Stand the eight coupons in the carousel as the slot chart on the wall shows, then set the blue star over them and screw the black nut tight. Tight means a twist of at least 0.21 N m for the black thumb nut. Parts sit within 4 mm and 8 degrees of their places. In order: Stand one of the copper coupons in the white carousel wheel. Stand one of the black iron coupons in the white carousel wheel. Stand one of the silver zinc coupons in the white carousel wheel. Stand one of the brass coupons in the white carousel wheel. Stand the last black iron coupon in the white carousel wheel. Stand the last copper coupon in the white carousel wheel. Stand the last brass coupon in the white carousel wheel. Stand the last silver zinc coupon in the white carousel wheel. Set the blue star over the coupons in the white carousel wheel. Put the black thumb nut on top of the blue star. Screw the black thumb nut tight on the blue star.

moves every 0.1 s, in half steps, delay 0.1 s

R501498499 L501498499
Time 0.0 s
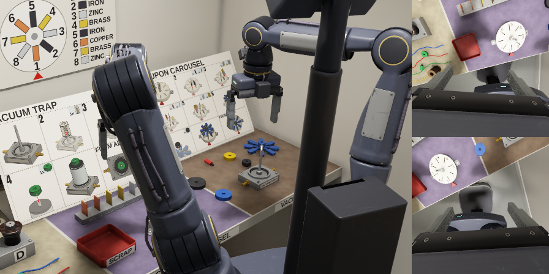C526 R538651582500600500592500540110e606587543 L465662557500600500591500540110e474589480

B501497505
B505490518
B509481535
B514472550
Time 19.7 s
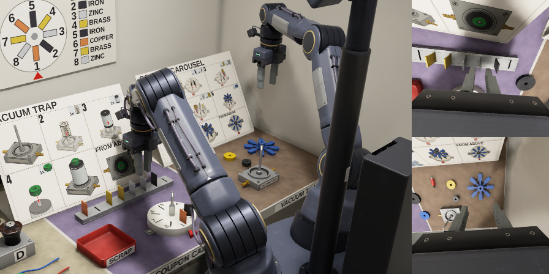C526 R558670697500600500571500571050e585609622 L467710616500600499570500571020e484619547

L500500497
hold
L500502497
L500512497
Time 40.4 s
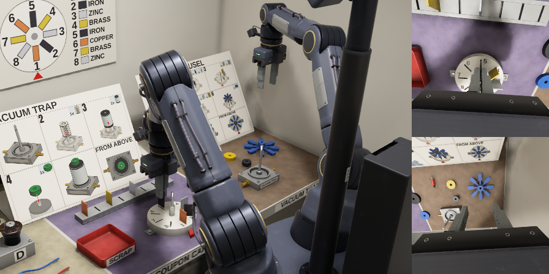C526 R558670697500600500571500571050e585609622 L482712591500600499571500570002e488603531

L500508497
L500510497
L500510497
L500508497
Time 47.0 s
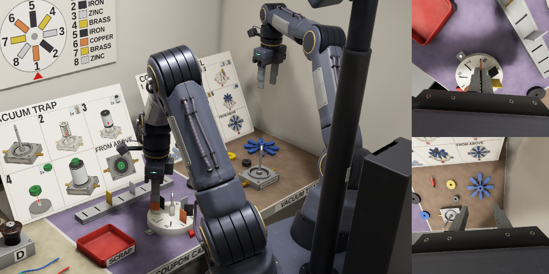C526 R558670697500600500571500571050e584609622 L479712583500600500501500600002e492599526

hold
L500498497501500499500
hold
hold
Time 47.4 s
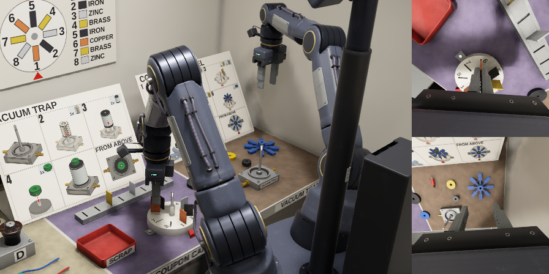C526 R558670697500600500571500571050e584609622 L479712583500600500500500600002e492599527

hold
L499500499
L499504499
L501508499
L501510499
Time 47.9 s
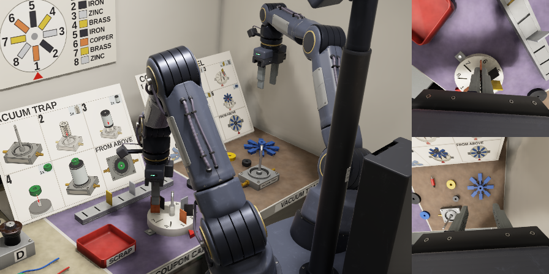C526 R558670697500600500571500571050e584609622 L479713583500600500501500600002e492599528

L500508497
L499508496
L500508497
L500510497
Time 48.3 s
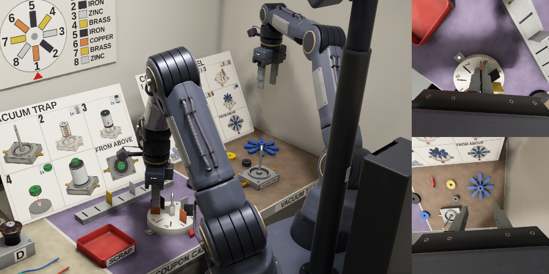C526 R558670697500600500571500571050e584609622 L479715583500600500501500600002e491600529

L500508497
L500508497
L500506497
L500504497500500500518
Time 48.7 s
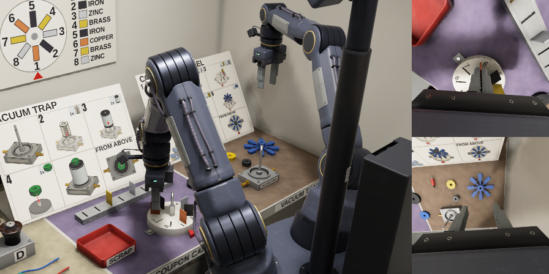C526 R558670697500600500571500571050e584609622 L479717583500600500501500600002e491601530

hold
hold
hold
hold
hold
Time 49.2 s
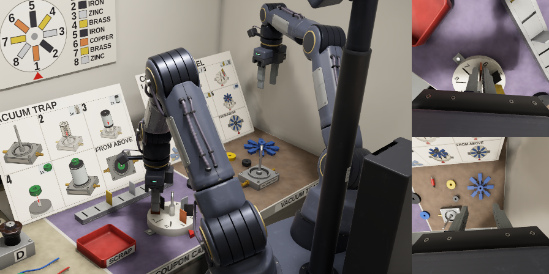C526 R558670697500600500571500571050e584609622 L479717583500600500501500600016e491601530

hold
hold
hold
L499476499
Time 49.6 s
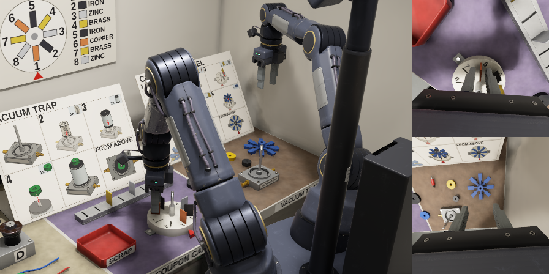C526 R558670697500600500571500571050e584609622 L479717583500600500501500600020e491601530

L494456500500504500500
L475456508500516500500
L455476516500530500500
L444488521500538500500
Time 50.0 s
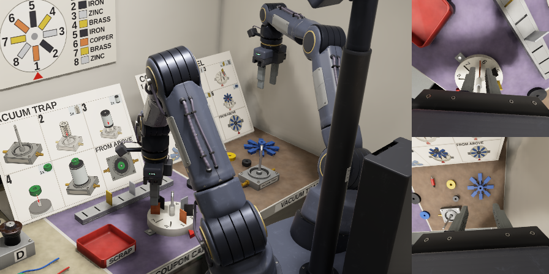C526 R558670697500600500571500571050e585609622 L477711584500600500505500600020e491599527

L442494519500540500500
L444496518500540500500
L444498518500538500500
L445500519501538501500
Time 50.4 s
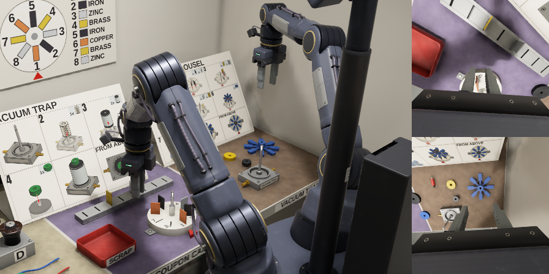C526 R558670697500600500571500571050e585609622 L465709588501600499533500595020e484604528

L444500521501540501500
L442502519500540500500
L445504519500538500500
L452512516501532501500
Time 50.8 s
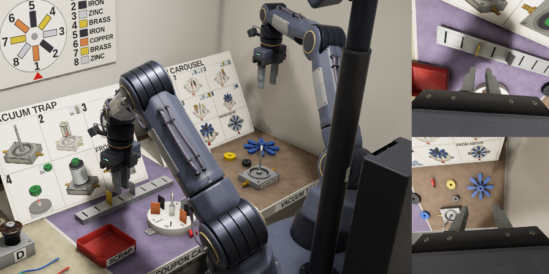C526 R558670697500600500571500571050e585609622 L453710593500600499558501582020e477610530

L467516511501522501500
L480512504500512500500
hold
hold
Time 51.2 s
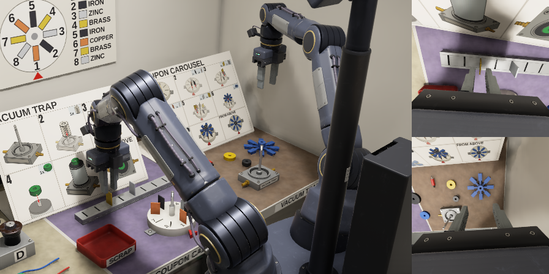C526 R558670697500600500571500571050e585609622 L446712595500600499571501570020e473615533

hold
hold
L501512499
L503524497
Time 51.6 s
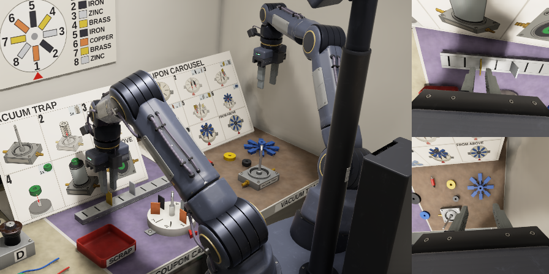C526 R558670697500600500571500571050e585609622 L445712595500600499571500570020e473616533

L502530496
L500522497
L500514497
hold
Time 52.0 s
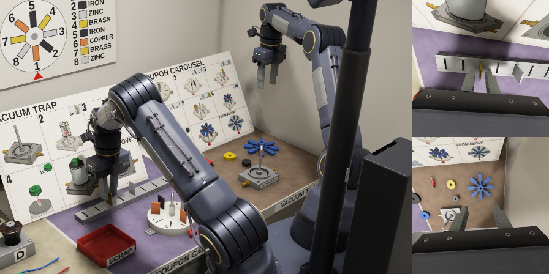C526 R558670697500600500571500571050e585609622 L446718595500600499571501570020e472618534

hold
L500498497501500501480
hold
hold
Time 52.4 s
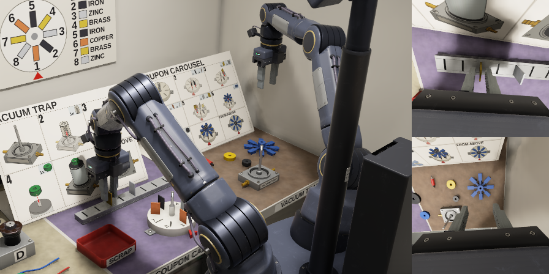C526 R558670697500600500571500571050e585609622 L446718595500600500571501570020e472618534

hold
hold
hold
hold
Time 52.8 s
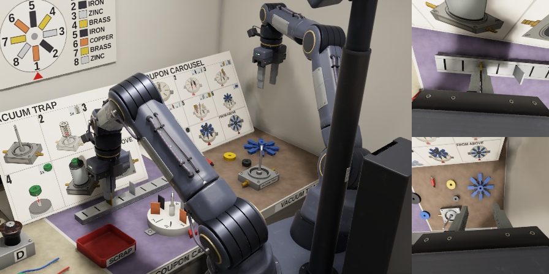C526 R558670697500600500571500571050e585609622 L446718595500600500571501570002e472618534

hold
L500474497500502500500
L501452499500506500500
L504442496500520500500
L509448492500532500500
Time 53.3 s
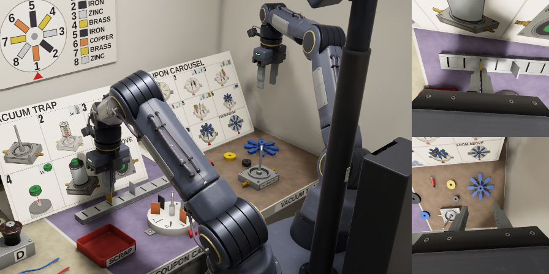C526 R558670697500600500571500571050e585609622 L446712595500600499573501568002e473616533

L516454488500540500500
L524462484500540500500
L532468479500542500500
L535476477500540500500
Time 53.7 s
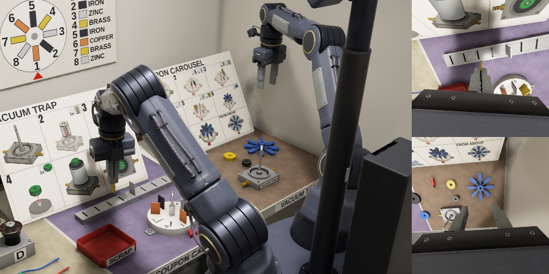C526 R558670697500600500571500571050e585609622 L450704593499600500589501545002e474611528

L540486475500542500500
L541494474499542499500
L541498474499540499500
L541498474500540500500
